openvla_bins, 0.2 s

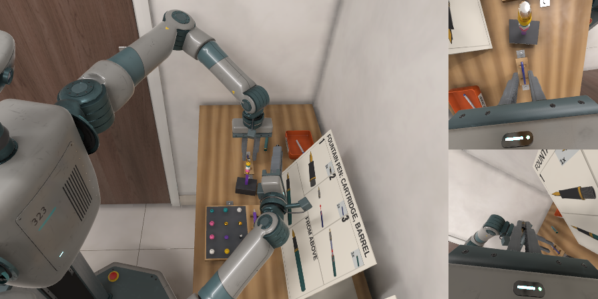R 159 10 1013, 16 -73 67, 27 68 68, 9. L 90 24 1228, -1 68 74, -100 2 -3, 26. Base. Camera 978, 1 -68 -74

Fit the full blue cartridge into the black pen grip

128 128 128 128 128 128 0 128 130 131 128 128 128 51 128 128 128
